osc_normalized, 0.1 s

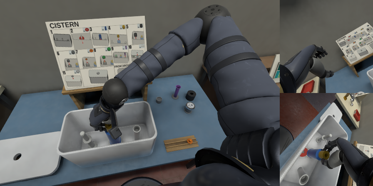R 381 -23 201, 7 -25 -96, 32 92 -22, 27, tips 16 26 124, 25 68 125, 6 67 125, -10 41 57, -21 40 52. L 458 311 502, 47 -36 -81, -77 28 -57, 65, tips 15 -7 124, 21 -87 125, 4 -86 125, -12 -87 122, -27 -88 110. Base. Head -26 49. Camera 120 -34 669, 59 -28 -76, -44 -90 0

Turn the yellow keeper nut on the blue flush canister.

[-0.002, 0.002, 0.000, 0.002, 0.001, 0.247, 0.75, -0.008, -0.003, 0.003, 0.000, 0.000, 0.000, 0.000, 0.000, 0.000, -0.003, 0.005, -0.006, 0.000, 0.000, 0.000, 0.000, 0.000, 0.000, 0.000, 0.000, 0.000, -0.35, 0.000, 0.000, 0.000, 0.000, 0.000, 0.000, 0.000, 0.000, 0.000, 0.000, 0.000, 0.000, 0.000, 0.000, 0.000, 0.000, 0.000, 0.000, 0.000, 0.000]
